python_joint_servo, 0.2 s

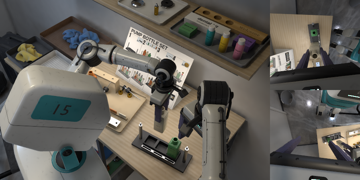R joints 141 33 -100 80 130 -115 52, 396 -195 469, 0 0 -100, 0 100 0, 128. L joints 116 21 -101 82 -66 93 -6, 485 88 270, 0 0 -100, -90 -43 0, 45. Torso joints 376. Base. Camera 16 -464 1226, 35 57 -74, 84 -54 -1
right.servo_j([2.468, 0.584, -1.741, 1.399, 2.277, -2.010, 0.915])
right.gripper.move(0.128)
left.servo_j([2.028, 0.371, -1.761, 1.434, -1.146, 1.619, -0.099])
left.gripper.move(0.045)
torso.move(0.376)
base.move(0.000, 0.000, 0.000)

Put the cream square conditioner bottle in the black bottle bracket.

right.servo_j([2.467, 0.585, -1.741, 1.399, 2.277, -2.010, 0.914])
left.servo_j([1.959, 0.334, -1.784, 1.456, -1.199, 1.538, -0.067])
left.gripper.move(0.036)
